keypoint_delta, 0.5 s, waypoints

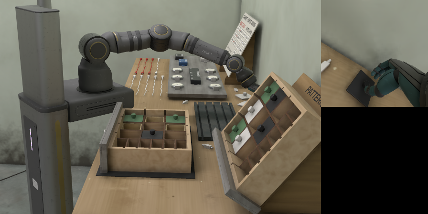R 409 547 1592, 6 100 -2, 93 -6 -36, 30, tips 13 19 105, 18 61 105, 4 61 105. Base. Camera 593, 0 32 95, 100 -1 0

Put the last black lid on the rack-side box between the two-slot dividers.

R500523499502499501494501504t500500500i500500500m500500500 B500500500
